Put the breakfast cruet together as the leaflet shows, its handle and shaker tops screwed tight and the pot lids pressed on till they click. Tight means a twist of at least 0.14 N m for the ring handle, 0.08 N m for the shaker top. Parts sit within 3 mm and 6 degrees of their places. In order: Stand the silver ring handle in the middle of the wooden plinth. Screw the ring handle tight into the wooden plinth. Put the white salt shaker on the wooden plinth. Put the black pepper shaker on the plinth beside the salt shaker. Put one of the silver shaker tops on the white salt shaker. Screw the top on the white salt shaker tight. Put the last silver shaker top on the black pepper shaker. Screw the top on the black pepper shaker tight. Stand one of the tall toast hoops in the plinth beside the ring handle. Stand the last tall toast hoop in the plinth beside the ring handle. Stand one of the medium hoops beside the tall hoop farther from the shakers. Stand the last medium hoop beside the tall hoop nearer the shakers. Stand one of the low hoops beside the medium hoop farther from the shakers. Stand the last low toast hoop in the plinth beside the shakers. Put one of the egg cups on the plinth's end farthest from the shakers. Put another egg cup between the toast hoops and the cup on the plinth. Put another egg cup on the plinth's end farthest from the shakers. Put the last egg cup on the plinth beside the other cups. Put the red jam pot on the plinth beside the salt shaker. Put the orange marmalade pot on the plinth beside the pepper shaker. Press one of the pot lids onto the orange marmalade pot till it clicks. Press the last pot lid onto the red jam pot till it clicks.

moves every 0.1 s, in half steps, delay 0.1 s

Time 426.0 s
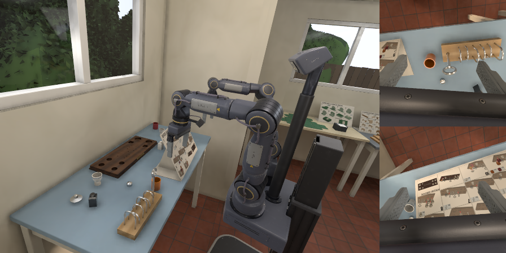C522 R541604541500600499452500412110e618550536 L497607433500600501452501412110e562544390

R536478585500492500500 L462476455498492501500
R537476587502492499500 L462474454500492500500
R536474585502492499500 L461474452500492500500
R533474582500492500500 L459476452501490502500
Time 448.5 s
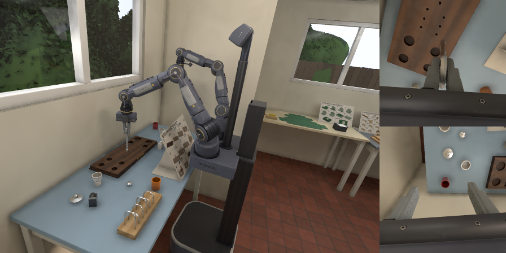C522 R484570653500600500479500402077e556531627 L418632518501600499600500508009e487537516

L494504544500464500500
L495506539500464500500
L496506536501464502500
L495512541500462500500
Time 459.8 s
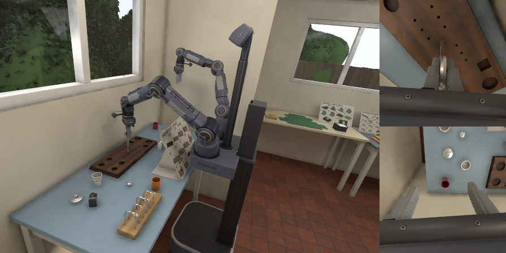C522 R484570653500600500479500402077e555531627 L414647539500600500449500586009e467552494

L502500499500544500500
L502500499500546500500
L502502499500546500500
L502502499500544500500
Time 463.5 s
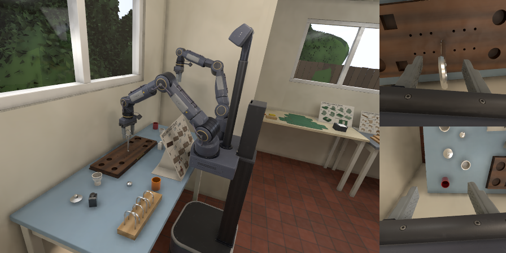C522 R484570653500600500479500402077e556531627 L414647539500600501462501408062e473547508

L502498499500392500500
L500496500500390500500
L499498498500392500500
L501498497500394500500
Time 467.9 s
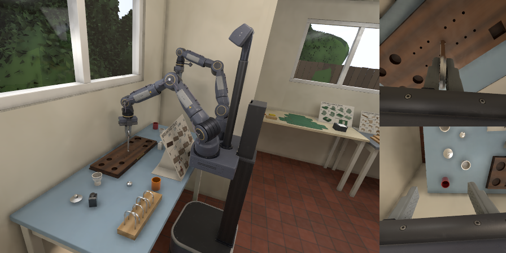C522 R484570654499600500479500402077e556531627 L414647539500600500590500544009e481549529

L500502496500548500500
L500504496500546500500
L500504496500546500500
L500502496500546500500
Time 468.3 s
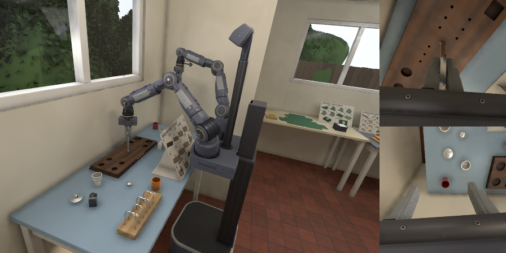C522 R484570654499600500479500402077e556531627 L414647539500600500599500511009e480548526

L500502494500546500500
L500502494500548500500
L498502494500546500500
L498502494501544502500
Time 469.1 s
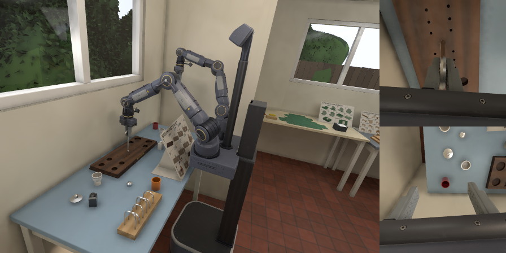C522 R484570654499600500479500402077e555531627 L414647539500600500583500444009e478547520

L498502496500546500500
L498502496501546502500
L497502497501546502500
L497502497501546502500
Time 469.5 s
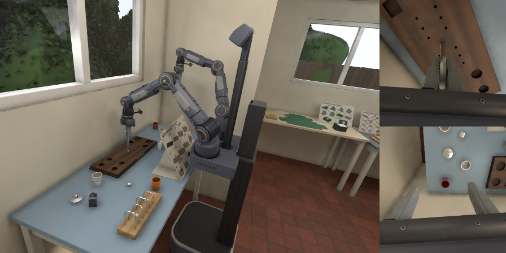C522 R484570653500600500479500402077e555531627 L414647539500600500559500419009e477546517

L497502497501546502500
L497502497501546502500
L497502497501546502500
L497502497501548502500
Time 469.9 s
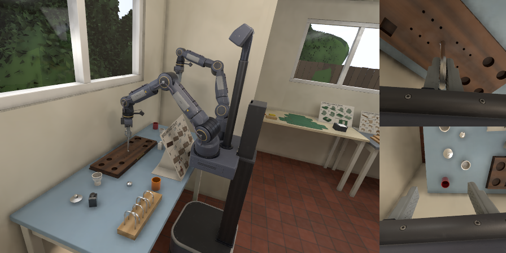C522 R484570653499600500479500402077e555531627 L414647539501600500529500404009e475546514

L497502497501546502500
L497502497501546502500
L497502497501546502500
L497502497501544502500
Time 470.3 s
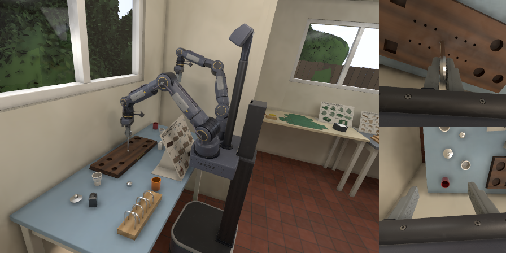C522 R484570653499600500479500402077e555531627 L414647539501600500493500400009e474547511

L497500499501536502500
L497500499501518502500
hold
hold
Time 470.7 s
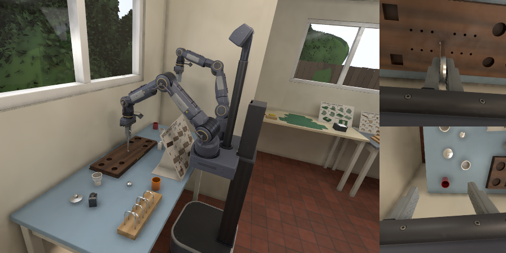C522 R484570653500600500479500402077e555531627 L414647539501600500469500405009e474547509

L497502499501510502500
L497502499501526502500
L497500499501538502500
L497500499501540502500
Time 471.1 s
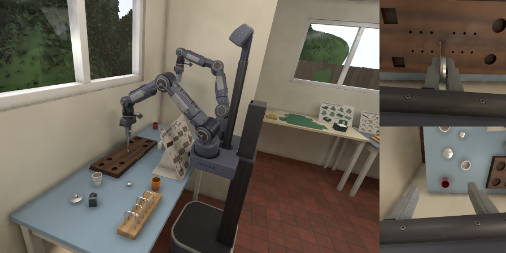C522 R484570653499600500479500402077e555531627 L414647539501600500460500408009e473547508

L497502499501540502500
L497502499501542502500
L497502499503542501500
L497502499503542501500
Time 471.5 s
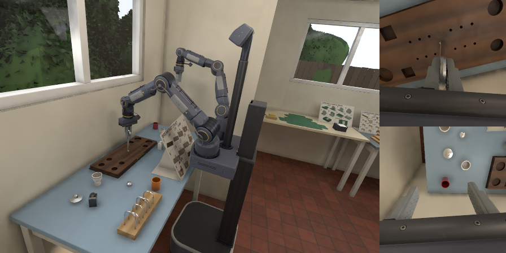C522 R484570653499600500479500402077e555531627 L414647539500600500434500424009e472547506

L497500499501542502500
L498502501501542502500
L498502501501542502500
L498502501502542499500
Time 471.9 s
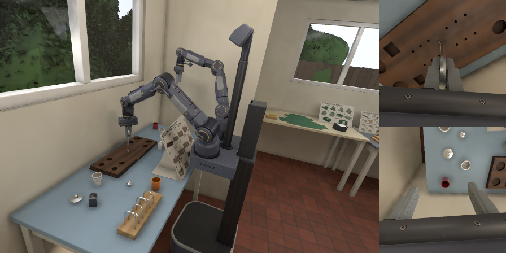C522 R484570653500600500479500402077e555531627 L414647538500600500414500449009e471548503

L498502501502542499500
L498500501501542502500
L498502501501540502500
L498502501502540499500
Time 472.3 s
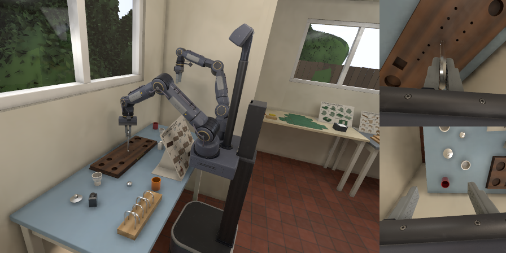C522 R484570653500600500479500402077e555531627 L414647538500600500402500478009e470549501

L500502500502542499500
L500502500502542499500
L500502500502542499500
L500502500502542499500
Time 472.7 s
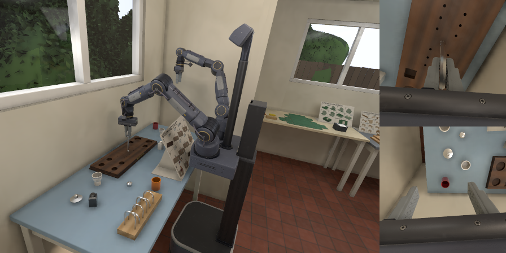C522 R484570653500600500479500402077e555531627 L414647538501600500400501509009e469550499

L500502500500542500500
L500502500500542500500
L500502500500542500500
L500502500500542500500
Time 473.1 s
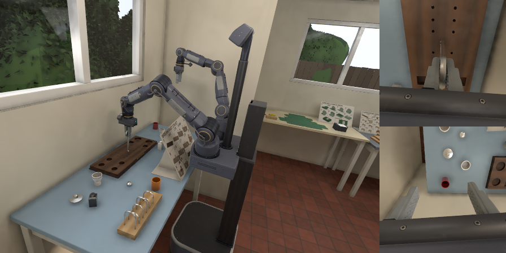C522 R484570653500600500479500402077e555531627 L414647538500600500408501539009e468550497

L500502500500542500500
L500502500500542500500
L502502499502540499500
L502502499500542500500
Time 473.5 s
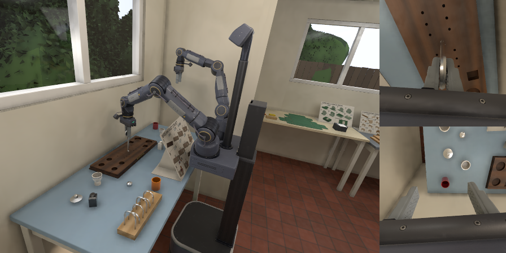C522 R484570653500600500479500402077e555531627 L414647538500600499425501566009e467551495

L502502499500542500500
L502502499500542500500
L502504499500542500500
L502502499500542500500
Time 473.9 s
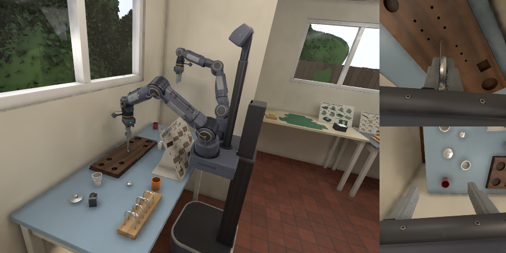C522 R484570653500600500479500402077e556531627 L414647538500600500449500586009e467552493

L502502499500542500500
L502504499500540500500
L502502499500542500500
L502502499500542500500
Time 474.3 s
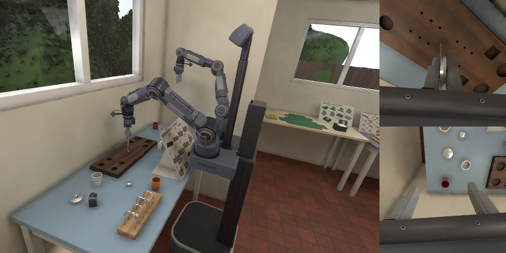C522 R484570653500600500479500402077e556531627 L414647539500600500478500597009e466554491

L502502499500542500500
L501502497500542500500
L501502497500542500500
L503504497500542500500
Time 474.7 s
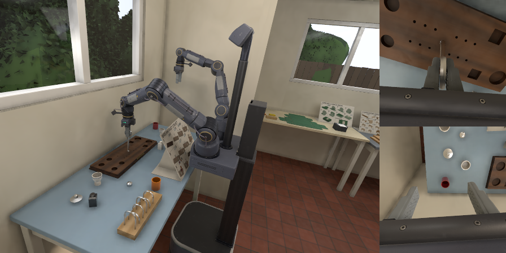C522 R484570653500600500479500402077e556531627 L414647539500600500509500600009e465555489

L503504497500532500500
hold
hold
hold
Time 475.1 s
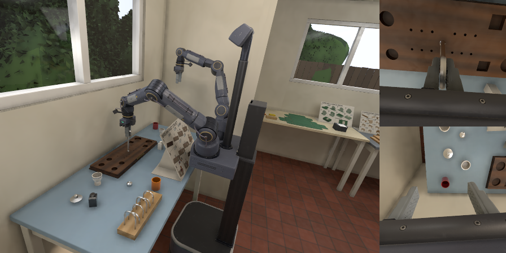C522 R484570653500600500479500402077e556531627 L414647539500600500531500595009e464556488

L502498499
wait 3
L501498497500500500540
L501498497500500500540
L501498497500500500540
L501498497500500500540
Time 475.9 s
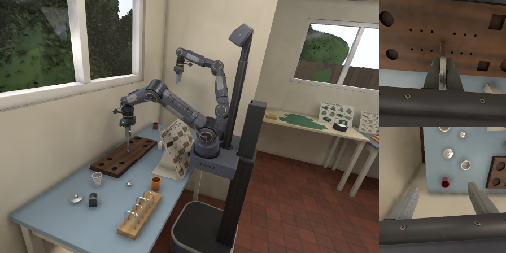C522 R484570653500600500479500402077e556531627 L413647539500600500531500595016e465556488

L502500499500500500539
hold
hold
hold
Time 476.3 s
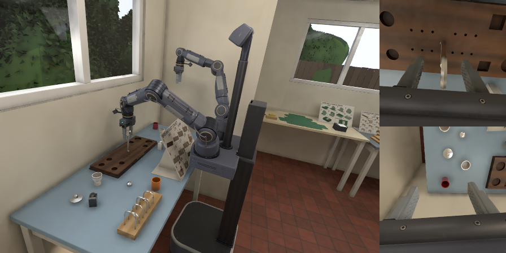C522 R484570653500600500479500402077e556531627 L413647538500600500531500595062e464556488

L504498498500490500500
L504500498500466500500
L502500499500440500500
L501500497500418500500
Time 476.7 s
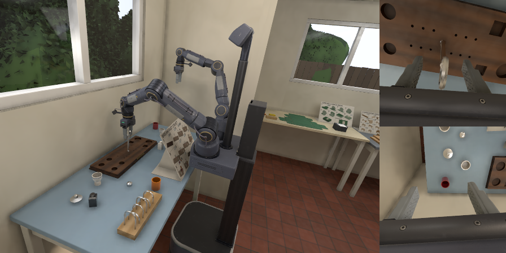C522 R484570653500600500479500402077e556531627 L414648538500600500513500599062e465555489

L502498499500402500500
L502498499500396500500
L502498499500392500500
L503498497500394500500
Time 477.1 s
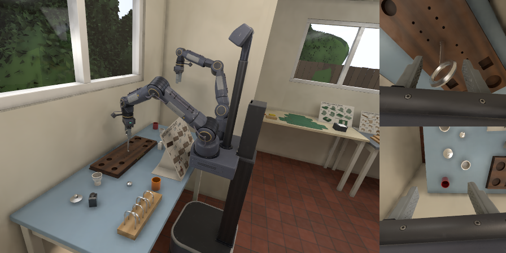C522 R484570653500600500479500402077e556531627 L414648538500600500443500582062e466553493

L504500498500392500500
L502500499500392500500
L502500499500392500500
L502498499500392500500
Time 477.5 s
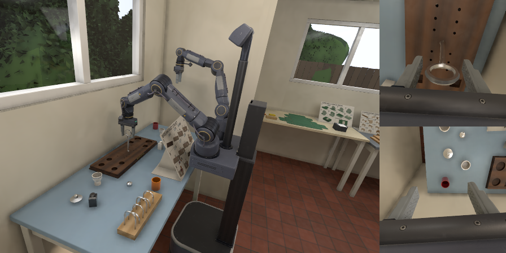C522 R484570653500600500479500402077e556531627 L414648538500600500401500513062e469550498

L504498498500394500500
L502498499500392500500
L502498499500394500500
L502498499500392500500
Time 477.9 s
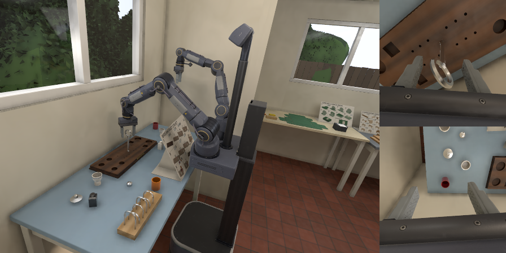C522 R484570653500600500479500402077e556531627 L414648539500600500422500438062e471548503

L502498499500390500500
L502498499500392500500
L502496499500396500500
L501496497500394500500
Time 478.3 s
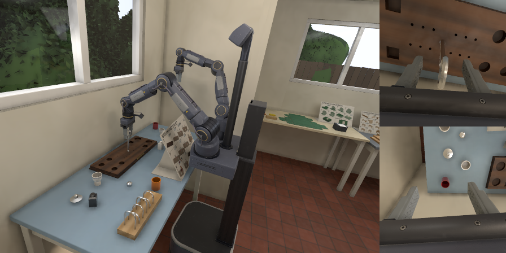C522 R484570653500600500479500402077e556531627 L414648539500600500493500400062e474547510

L501498497500392500500
L503500497500392500500
L503500497500392500500
L501498497500394500500
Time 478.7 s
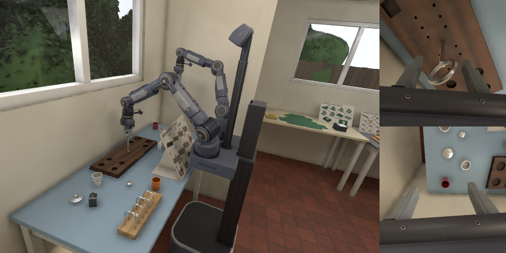C522 R484570653500600500479500402077e556531627 L414647538500600500568500427062e477546516

L502498499500394500500
L502498499501392502500
L501500497501392502500
L501500497500394500500
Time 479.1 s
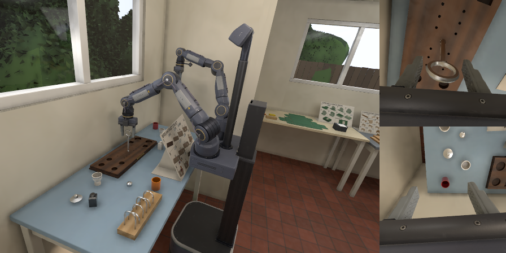C522 R484570653500600500479500402077e556531627 L414647538499600500600501500062e479547523

L501498497500394500500
L502498499500392500500
L504498498500404500500
L502500499500420500500
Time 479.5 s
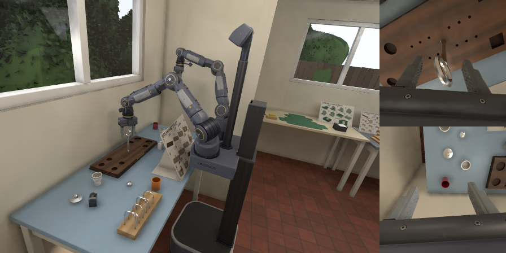C522 R484570653500600500479500402077e556531627 L414647538500600500569500573062e482549530

L501500497500440500500
L501498497500458500500
L502498499500474500500
hold
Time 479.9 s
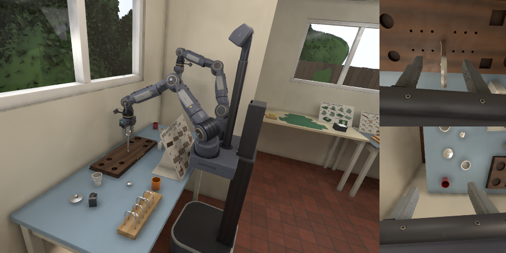C522 R484570653500600500479500402077e556531627 L414647538500600500534500594062e483551534

hold
L501498497500500500460
L501498497500500500460
L501500497500500500460
hold
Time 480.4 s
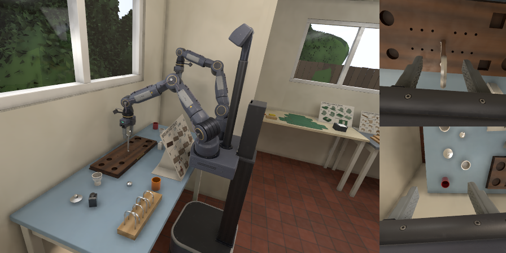C522 R484570653500600500479500402077e556531627 L414647538500600500531500595056e483552535

L503498497501500502460
L503498497501500502465
L502498499500500500500
hold
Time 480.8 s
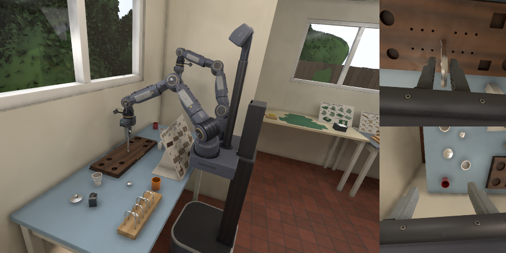C522 R484570653500600500479500402077e556531627 L414647538500600500531500595022e483551535

hold
hold
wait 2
L500500496500506500500
L500500496500520500500
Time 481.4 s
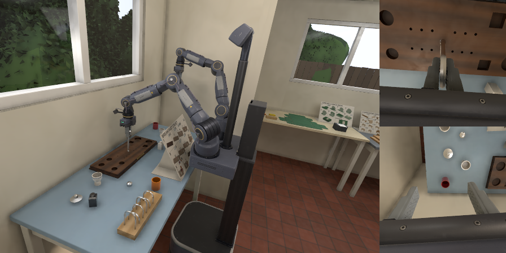C522 R484570653500600500479500402077e556531627 L414647539500600500531500595009e483551535

L501502497500532500500
L501502497500536500500
L501502497500538500500
L501502497500538500500
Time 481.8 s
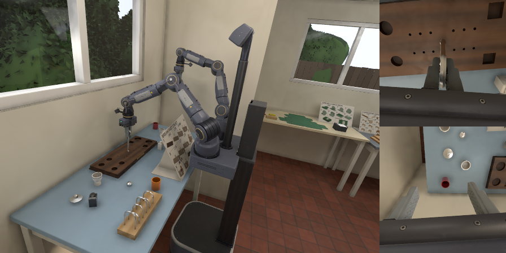C522 R484570653499600500479500402077e556531627 L414647538500600500550500587009e483551533

L501502497500536500500
L501502497500536500500
L501502497500538500500
L501502497500538500500
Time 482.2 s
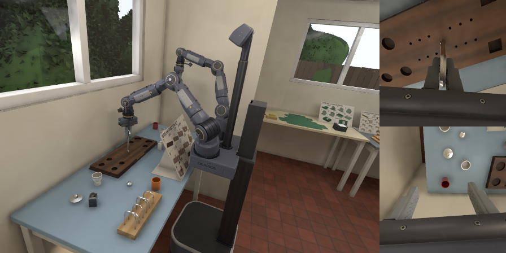C522 R484570653500600500479500402077e556531627 L414647538500600500571500570009e482550531

L501502497500536500500
L501502497500538500500
L501504497500538500500
L501502497500536500500
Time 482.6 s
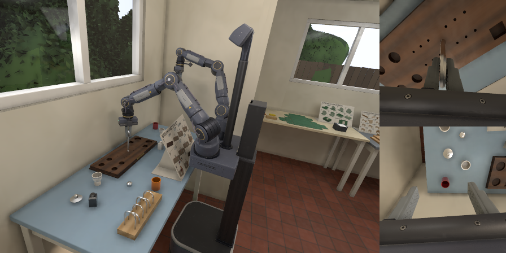C522 R484570653500600500479500402077e555531627 L414647538500600500588500547009e481549528

L501502497500536500500
L501502497500538500500
L501502497500538500500
L501502497500538500500
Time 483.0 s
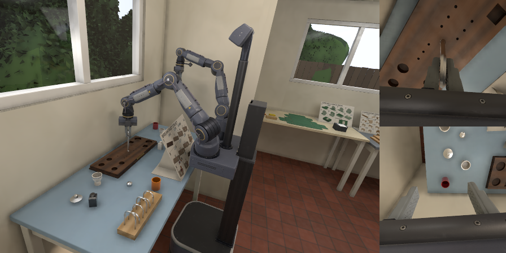C522 R484570653500600500479500402077e555531627 L414647538500600500598500521009e480548526

L501502497500536500500
L501502497500538500500
L503502497500538500500
L503502497500536500500
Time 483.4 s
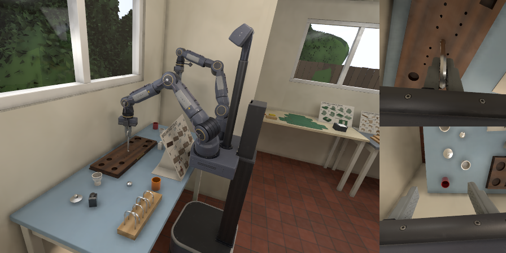C522 R484570653500600500479500402077e556531627 L414647538500600500600500493009e479547523

L503502497500538500500
L503502497500538500500
L503502497500538500500
L503502497500536500500
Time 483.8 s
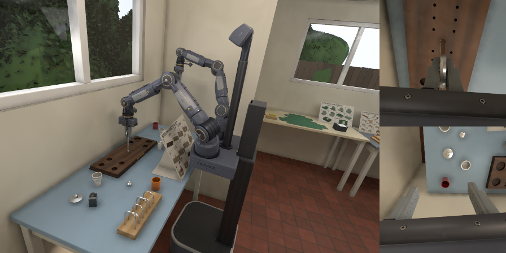C522 R484570653500600500479500402077e556531627 L414647538499600500594500466009e478547521

L503502497500536500500
L503502497500536500500
L503504497500538500500
L503502497500538500500
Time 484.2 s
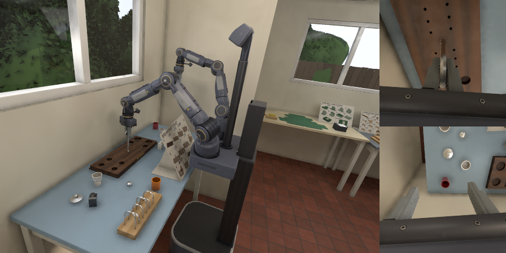C522 R484570653500600500479500402077e556531627 L414647539499600500581500442009e477546518

L503502497500538500500
L503502497500538500500
L503504497500536500500
L503502497500536500500
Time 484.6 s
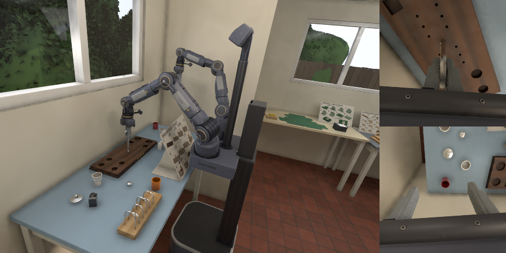C522 R484570653500600500479500402077e556531627 L414647539499600500561500421009e476546516

L503502497500538500500
L503502497500538500500
L503502497500538500500
L503502497500538500500
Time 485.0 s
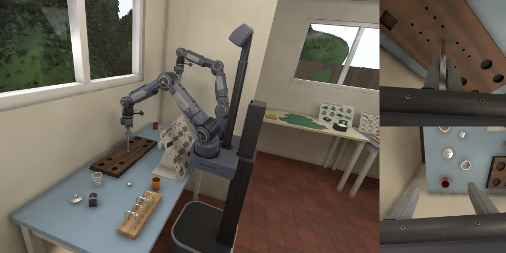C522 R484570653500600500479500402077e556531627 L414647539499600500538501407009e475546513

L503504497500536500500
L505502496500536500500
L505502496500532500500
L505502496500518500500
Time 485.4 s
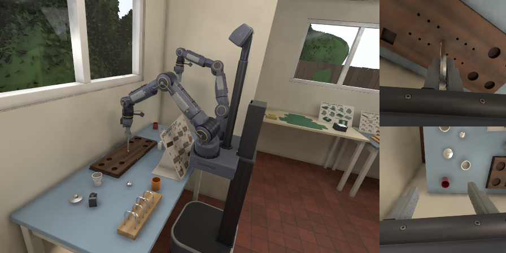C522 R484570653500600500479500402077e556531627 L414647539499600500511500401009e475546511

hold
hold
L503502497499504498500
L503502497499516498500
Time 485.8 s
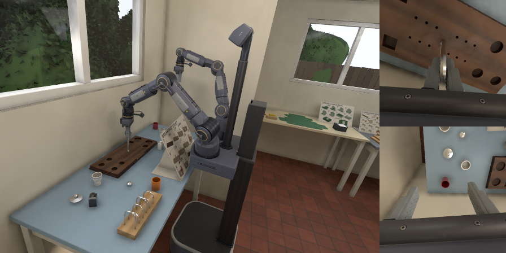C522 R484570653500600500479500402077e556531627 L414647539499600500503501400009e474546510

L503504497500524500500
L503502497500528500500
L503502497500528500500
L503504497500528500500
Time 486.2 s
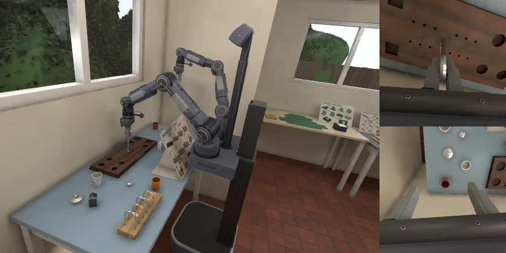C522 R484570653500600500479500402077e556531627 L414647539500600500488500401009e474547509

L503502497500528500500
L503502497499528498500
L503502497499528498500
L503502497500528500500
